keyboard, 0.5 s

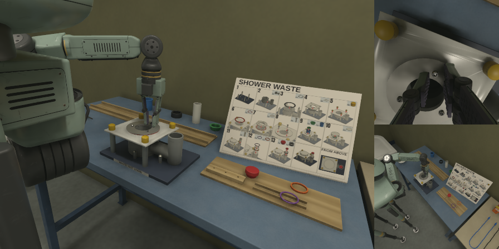R -108 282 722, 0 100 0, 98 0 -19, 20. Base. Camera 1252, 3 37 93, 100 -7 0

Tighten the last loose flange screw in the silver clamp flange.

> d6 f1 w3 q59
